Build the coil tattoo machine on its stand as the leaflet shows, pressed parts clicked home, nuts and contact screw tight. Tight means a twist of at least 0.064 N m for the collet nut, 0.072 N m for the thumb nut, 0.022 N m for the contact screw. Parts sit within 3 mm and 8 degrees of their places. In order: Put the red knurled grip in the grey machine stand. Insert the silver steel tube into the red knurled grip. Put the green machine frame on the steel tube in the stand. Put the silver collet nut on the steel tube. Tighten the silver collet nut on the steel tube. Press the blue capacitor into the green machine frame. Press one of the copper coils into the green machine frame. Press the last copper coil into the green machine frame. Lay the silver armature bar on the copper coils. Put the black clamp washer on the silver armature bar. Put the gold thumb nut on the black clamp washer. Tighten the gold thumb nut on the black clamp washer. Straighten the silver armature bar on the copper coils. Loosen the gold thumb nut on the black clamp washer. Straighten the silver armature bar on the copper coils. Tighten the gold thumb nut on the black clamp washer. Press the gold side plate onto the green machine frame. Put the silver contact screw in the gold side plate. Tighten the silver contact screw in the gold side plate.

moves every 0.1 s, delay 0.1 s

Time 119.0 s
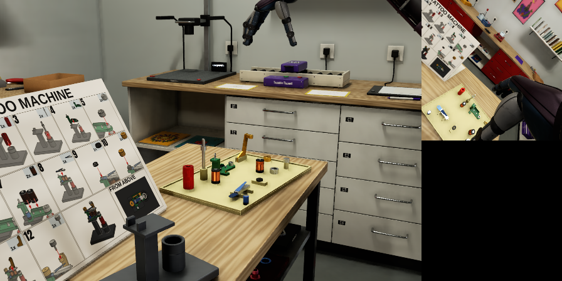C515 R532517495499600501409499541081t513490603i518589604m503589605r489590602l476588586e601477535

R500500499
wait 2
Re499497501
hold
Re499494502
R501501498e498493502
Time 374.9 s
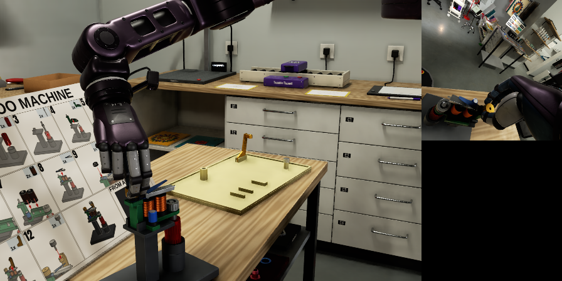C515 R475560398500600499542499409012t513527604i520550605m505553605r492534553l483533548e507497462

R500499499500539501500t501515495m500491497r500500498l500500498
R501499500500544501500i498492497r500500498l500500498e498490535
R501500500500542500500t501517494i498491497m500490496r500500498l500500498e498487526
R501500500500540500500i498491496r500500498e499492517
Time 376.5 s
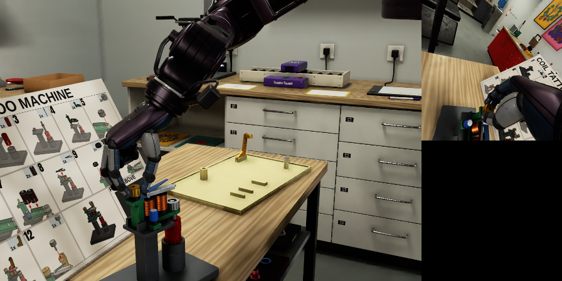C515 R474560397499600501404500472012t513526604i520550605m505552605r491536547l482535543e512506470

R501500500500502501500t500505499i499498500m500497499
R501500500500504501500t500499500i499500500m499500500
R501499500500491500500t500498500i500502500m500502500
R501497500500468499500t500496500i500504500m500505500
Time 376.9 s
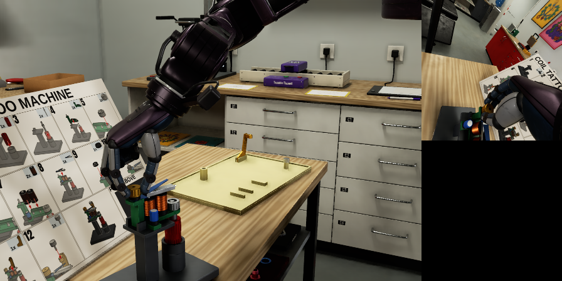C515 R474560397499600501404499471015t513525604i520551605m505553606r491536547l482535543e512506470

R501496500500451499500t500491500i500511500m500510500r500499502l500500501e490475525
R501497500500445499500t500490500i500511500r500499503l500499503e487468519
R501498500499448500500t500495500i500507500m500505500r500497504l500498505e488468508
R500498498499455500500r500499505e490474500
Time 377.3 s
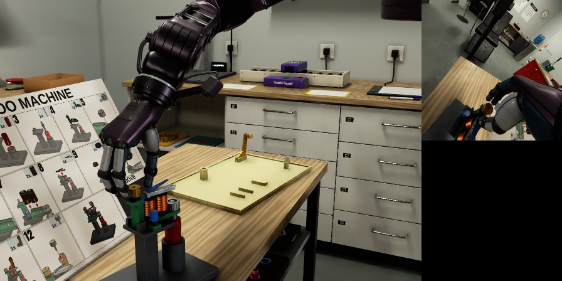C515 R475559398500600501446501416034t513516604i520562606m505562606r492535550l482534545e508495477

R499498498499460500500l500500503e494486493
R499498498499461500500r500500503l500500502
R500497498499459500500
R502500499500456500500r500500502l500500501
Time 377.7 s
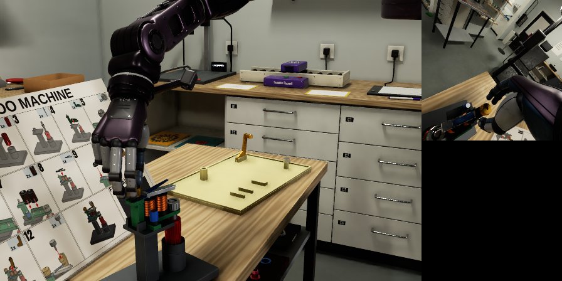C515 R474559398499600500499500400033t513516604i520562606m505562606r492534554l482533549e507494473

R502502498500451500500l501500501
R502504497499452500500t500507500i500492500m500492499
R503503497499468499500t500502500i500498500m500498499
R502501498500487500500t501510498i499494499m500494498r500500499l500500499
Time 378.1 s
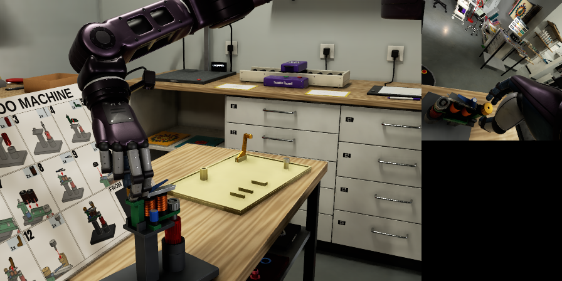C515 R475560397501600498555498416025t513520604i520557606m505558605r492534555l482533550e507496456

Rt500504500i500494500m500495500r500500501l500500501
Ri500495500m500496501
Rt499496501i500496500m500497501r500500501l500500501
Rt500501500m500499500
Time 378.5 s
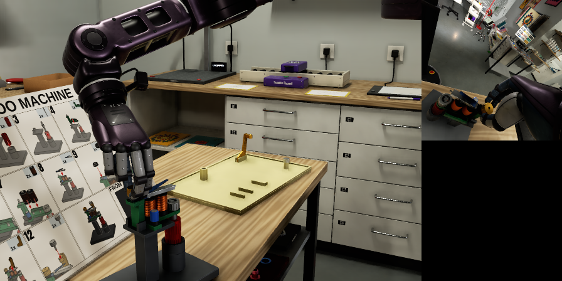C515 R475560398500600499557499418018t513523604i520553606m505554605r492534556l482533550e507496455

Rt501510497i499494498m500496498r500500498l500500498
Rt502520494i499490497m500492496
Rr500500497
R501499500500504500500t501509497i499494498m500498499l501500498
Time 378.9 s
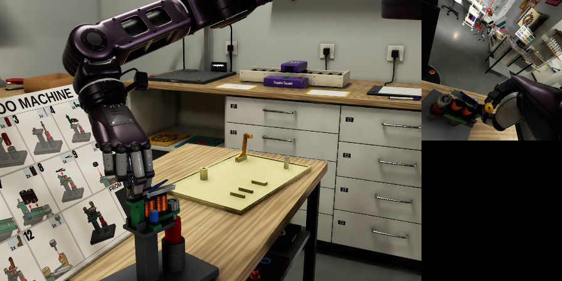C515 R475560398500600499557499418012t513527604i520552605m505551604r492534554l482533549e507496455

R501499499501521500500t501511497i498492497m500497499r500500498
R501499500501538500500t501512496r500500498l501500498e498499546
R501499501500547501500t502514496i498490497m500495498r500500498l500500498e498493548
R501499501499547501500t503518494i498489497m500493498r500500498e498487538
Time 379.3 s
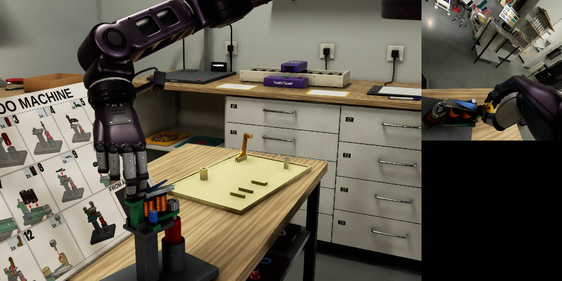C515 R475560397500600501516501401012t512526604i520551605m505551604r492534551l483533546e507495469

R502499499499543500500t503519493i498488496m500492497r500500498l500500498e497484525
R503499499499540500500t503520492i498486495m499491496r500500498e500494517
R503500498499540500500r500500498l500501498e507513513
R502500499500544500500t503519493i498487495r500501498e512527508
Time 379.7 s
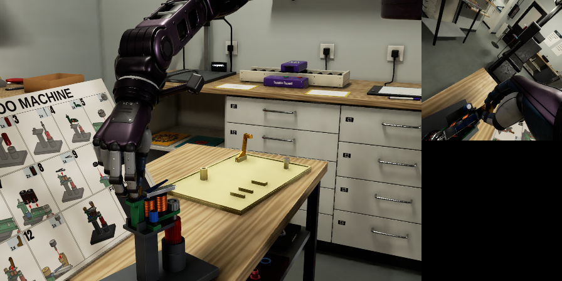C515 R475560397500600500459500409011t512527604i520551605m504551604r492534549l482533544e507494477

R501500499500548501500
R500499499500550501500t504518494i498489496m501492497l500501499
R499499498500544501500t502510497i499494498m501496499
R499499499500528501500t500501500i500499500m499500500l500500501
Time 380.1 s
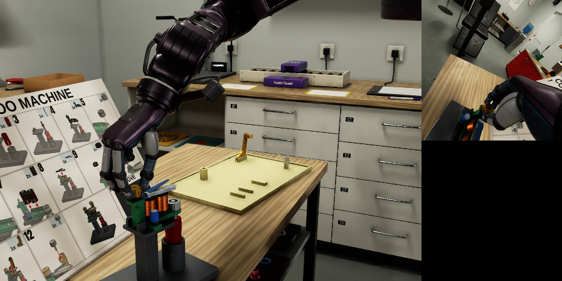C515 R475560397500600499413500451012t512526604i520551605m505550604r492535548l482535543e512505474

R500498499501502501500t500499500i500502500m499502500r500499501l500499501
R501496499501470500500t500497500i500504500m499504500e492481513
R501495500501451500500t501492500i500511500m500510500r500500502l500500501
R501496501500451500500t501491500m501511501r500500503l501499502
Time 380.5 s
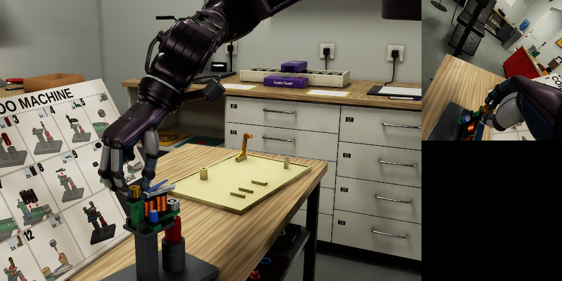C515 R475559397500600500429500429020t511522604i520555606m504555604r492534549l482534544e510500477

R500498500500455500500t501494500i500507500m501507501r500499503l501499504
R500499499500458500500
R499499499500460500500r500500502l500500503
R500499499499460500500r500500502l500500502
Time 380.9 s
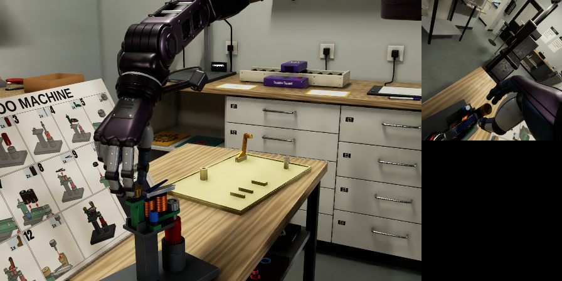C515 R475558398499600501481500402033t512516604i520562606m505562605r492533552l482533548e507493476

R501500498499458500500
R501503499500453500500r500500502l500500501
R501505499500450500500t500503500i500496500m500496500r500501502l500500501
R502503498499463500500t500507500i500493500m500493500
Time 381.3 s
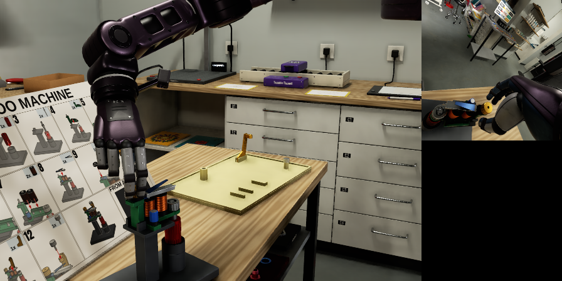C515 R474560398500600499543499410032t512517604i520562606m505561605r492533555l482533549e507497461

R503501497500482500500t501508499i500495499m500496499r500501500
R502500500t500504501i500494500m500495500r499500500
Rt500503500i500495500m500495500
Rt500497500r500500501
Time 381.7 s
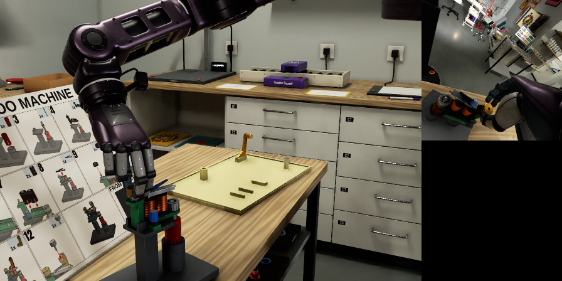C515 R475560398500600499557499418019t513523605i520554606m505555605r491534555l482533550e507497455

Rt500504499i500498499m500498499
Rt501513497i499494498m500495498r500500498l500500498
Rt502522493i498490497m500491496
Rt502522492i498489497m500490496l501500498
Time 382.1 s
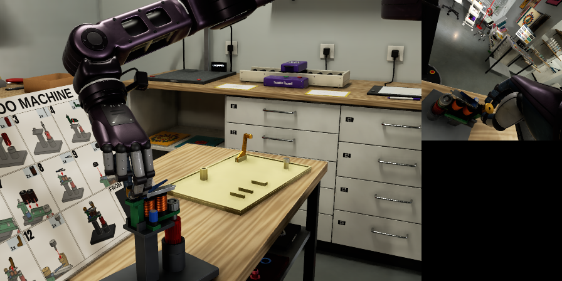C515 R475560398500600499557499418012t513527604i520551605m505551605r491534554l482533548e507497455

R501499499500501500500t502521492i498488496r500500498l501500498
R501500499500516500500m500490495r500500498
R501500499501534500500r500500498l500500498e498500542
R501500500500545500500m499490496r500500498l500500498e499496548
R501499501500547501500t502518493i499490496m499491496r500500498
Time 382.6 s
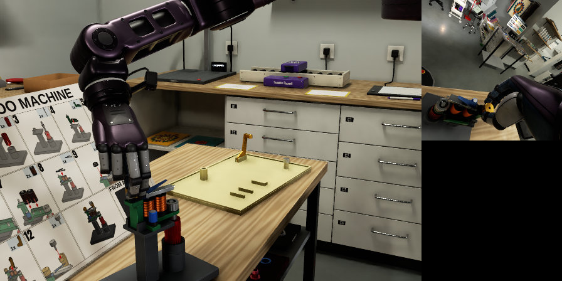C515 R475560397500600500530500405012t512527604i520551605m506551604r492534552l483533546e507496467

R501499500499545501500t503517494i499491497m499492497r500500498l500500498
R502500499499542500500t502516495r500501498l500501498e501494521
R503500499499541500500t502515495r500501498e507512515
R503500499500544500500t502514495i498492497e512525509
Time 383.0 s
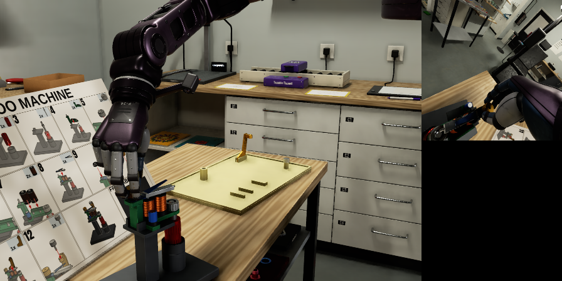C515 R475560397499600500469500405011t512527604i521551605m504552605r492534549l482533544e508495477

R501499500500548500500t503513495m501493497r500501499l500501499e514530500
R500499499500550501500t503513496i498493497r500501499e513528490
R500499499500545501500m500493497e508519484
R500499498500527501500t503517494i498491497m499492497r500501499l500501500e502508488
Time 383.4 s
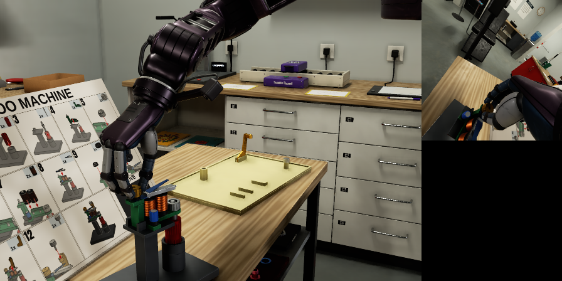C515 R475560397500600500418500443012t512527604i520551605m506551605r492535548l482534543e512505475

R500499499500511501500t503519493m499492496
R501499499i498490497m500491496
hold
hold
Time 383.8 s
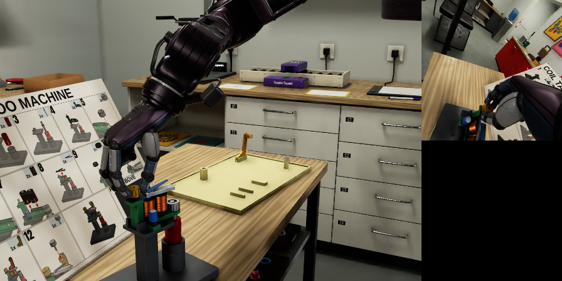C515 R474560397499600500410499457011t513527604i520551605m505551604r492536547l482535543e513506473

Rt502517494m500493497
Rt502515495i499491497
Rt502514495i499492497m500494497
Rt502513496m500494498
Rt502512496i498493497m500495498
Ri498493498
hold
Ri499493498
R501499499500502500500t501505499i500497499m500497499
R501498498500504500500t500499500i500500499m500501500
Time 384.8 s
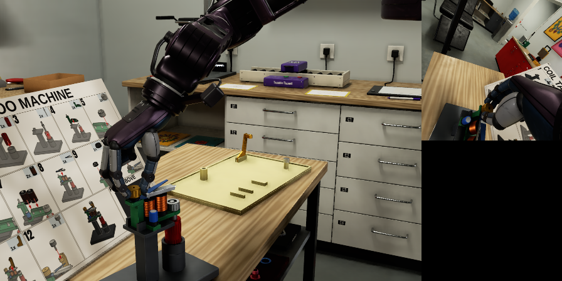C515 R474560397499600500409499457012t513527604i520551605m505551605r492536547l482535543e513506473

R502497498501487500500t500497500i500503500m500503500
R502495498501462500500t500496500i500505500m500505500
R502496499500450499500t500491500i500511500m500510500r500499502l500500501e488470517
R501498501499452499500t500493500i500509500m500509500r500499503l500498504
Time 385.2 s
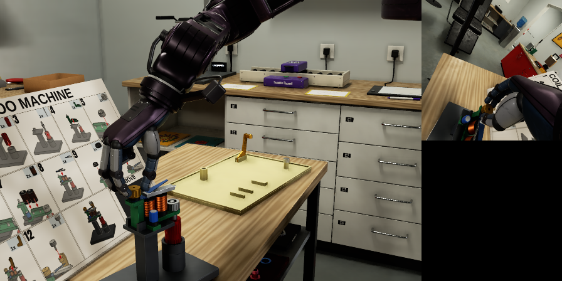C515 R475559396499600501426500432019t513523604i520555605m505555605r492536547l482535543e510500477

R500499501499457500500m500506500l500499503
R499499500500459500500r500499505l501498504
R499498499500460500500l500500502
R500498499499460500500m500499500r500499504
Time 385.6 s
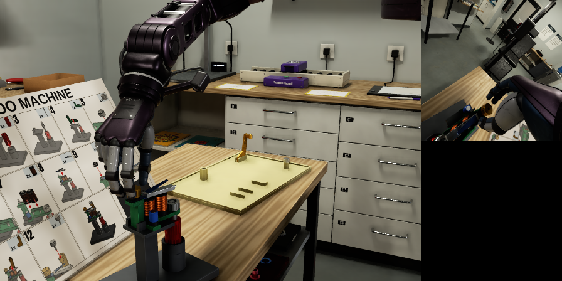C515 R475559397499600501478501402033t513517604i520562605m505563605r492534552l482533547e507493475

R502501499499456500500l500500501
R501504499500450500500r500500502l501499502
R502505498500455500500t500510500i499489500m500490500
R502502497499474500500t500504500i499498500m500498500
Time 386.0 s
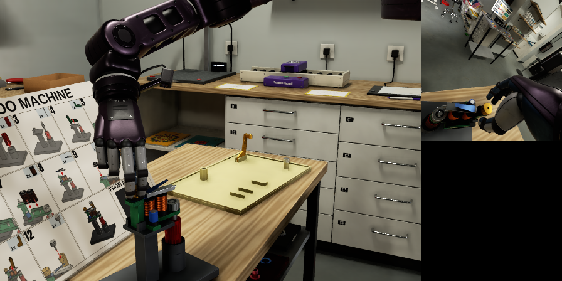C515 R475559398500600499540499408033t513517604i520562605m505562605r492534555l482533549e507497460

R502500498500491500500t500502500i500497500m500497500l500500501
Rt500503500i500495500m500495500
Ri500495500m500495500
R501500500i500494500m500495500
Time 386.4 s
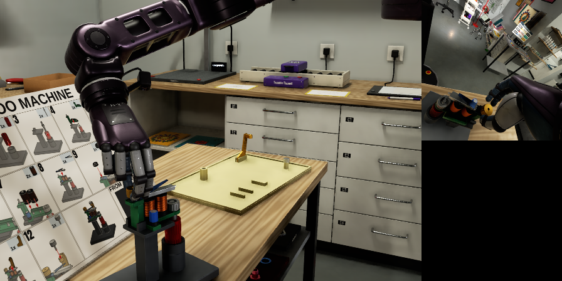C515 R475560398500600499553499415020t513522604i520555606m505555606r492534556l482533550e507497457

Rt500504500
Rt500504499i500497499m500497499
Rt501513496i499494498m499494497r500500498l500500498
Rt502521492i498490496m499490495
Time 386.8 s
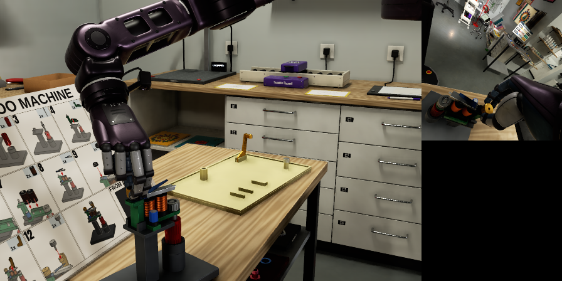C515 R475560398500600499553499415014t513525604i520551605m505552605r492534555l482533550e507497457

R501500499500509500500t502522491i498490496m499490495r500500497l501500498
R501500499501527500500i498488496m500489496l501500498
R501500500501541501500m500490496r500500498e499497544
R501499501500546501500r500500498l500500498e499491541
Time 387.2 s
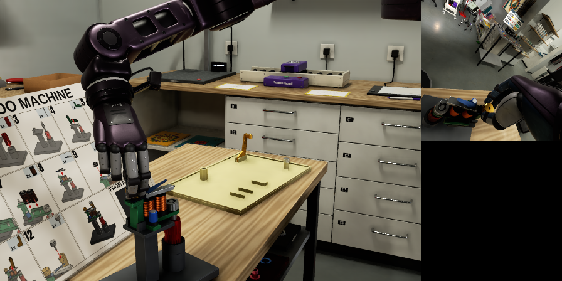C515 R475560397499600500524501403011t513527604i520551605m505551605r492534552l483533547e507497467

R501499501499544500500t502520492i498489496r500500498l500500498e498487531
R501499500499542500500t502518494i498490497m500490496r500500498e499490522
R501499499499539500500t502515495i498491497m500491496r500500498l500500498e500496514
R502500499500540500500t501513496i498492497m500492497r500500498e504507508
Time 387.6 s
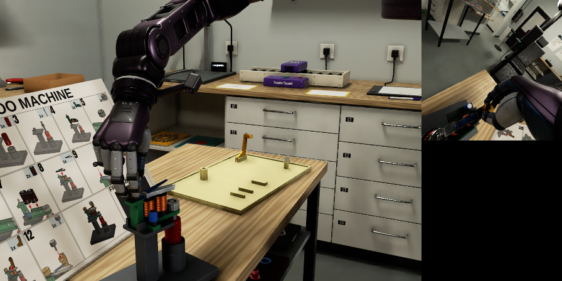C515 R475560397499600500466500406012t513527604i520550605m506551605r492534550l483533545e507493477

R502500499500544500500t501511496i499494497m499494497r500501498l500501498
R501500499500547500500t501509497i499496498m499495498
R500499498500549501500t502509498
R500499498500540501500t503514496i499493498m500493497r499501499l500501500
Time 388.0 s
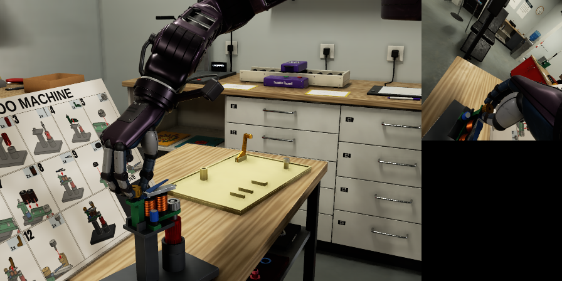C515 R475560397500600500417500444012t512526604i520551605m505551605r492534548l482534543e511502475

R500499499500522501500t504521492i498490496m500490495
Ri498489496m500489495l500501500
Rt503521492r500501499
hold
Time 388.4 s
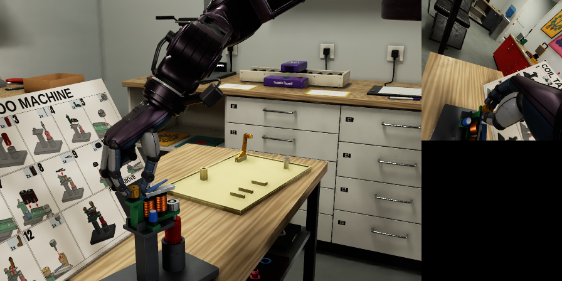C515 R474560397499600500408499461011t512527604i520550605m505551605r491536547l482535543e512505472

Rt502515495i499492498m500492497
R501499499501503500500t501505498i500497499m500497499
R502499499500502500500t500499500i500501500m500501500r500499500
R502497499500484500500t500497500i499503500m500503500
R502495500500463500500t500496500i500505500m500505500e492478518
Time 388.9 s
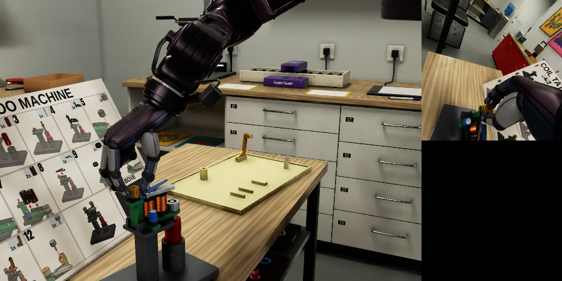C515 R474560397499600500408499461014t512525604i520551605m505552605r492535547l482535543e512504473

R501495500500452500500t500491500i500511500m500510500r500500501l500498502
R501498500500451499500i500509500r500499505l501498503
R500499499500454499500t500495500i500506500l500499504
R499498499500458500500m500501500l500500503
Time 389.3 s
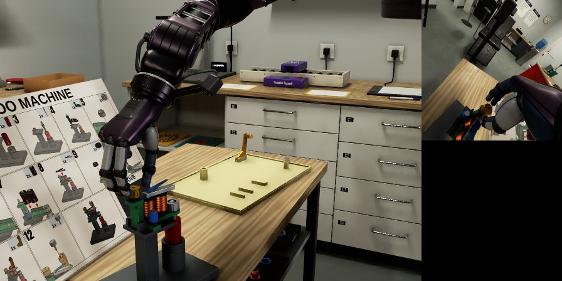C515 R475559397500600501449500414032t512517604i520561605m505562605r492534550l482533545e507493477

R499500499500460500500r500500502l500500502
R500503499499459500500r500500502
R502504499498460500500t500506500i500495500m500494500r500500503l500500503
R503502498498473500500t501503500i500497500m500498499
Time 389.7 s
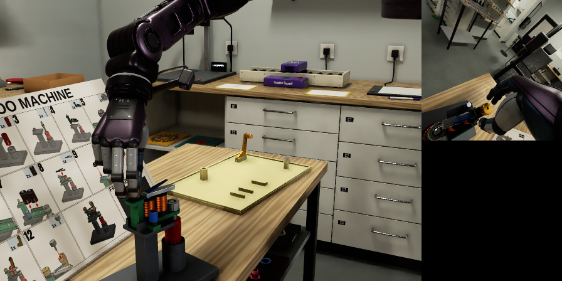C515 R475559397500600500504500400033t512516604i520562605m505562605r492534553l482533548e507495471

R502501498t501509499i499496500m500495499r500500501l500500501
Rt500503500i500495500m500495500r500500501
Rm500496500
Rt500501501i500495500m500496501
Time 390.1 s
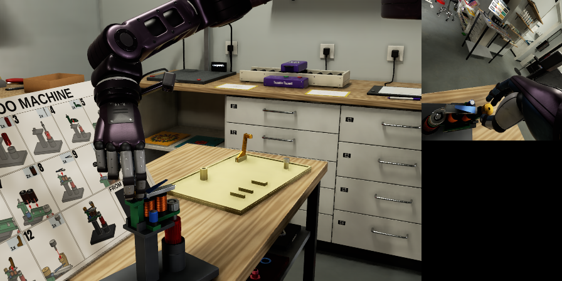C515 R475560397500600498520498402020t513523604i520556605m505556605r492534555l482533550e507496469

Rt500503500i500496500m500496500l500500501
Rt500503500
Ri500499500m500499500
Rt501510497i499495498m500495498r500500498l501500499
Rt502519494i499491497m499491496l501500498
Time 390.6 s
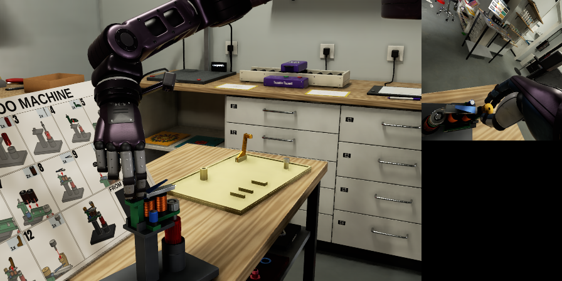C515 R475560397500600499520499402015t513525604i520552605m506552605r492534556l482533550e507496468

Rt502522491i498490496m499489495r500500497
R501499499501503500500t502521492l500500498
R501499499501517500500t502522492i498489496m500489495r500500498l500500498
R500499499501533500500t502521492r500500498
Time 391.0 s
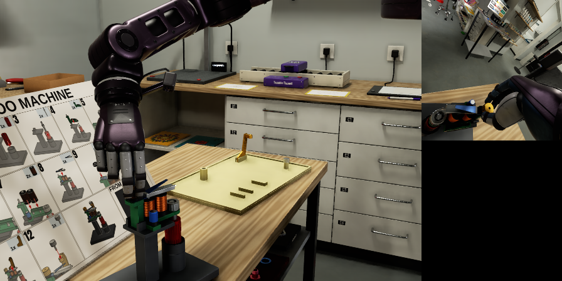C515 R475560397500600500511500401012t513527604i519551605m505551605r492534553l482533548e507495470

R501499500500540501500r500500498l501500498
R503499500500538500500t502520492m499490495r500500498e499493515
R504499499499538499500t501518493i498491497m499491496r500500498l500500498e507513512
R503499498499542500500t501517494r500500498l500500498e512527507
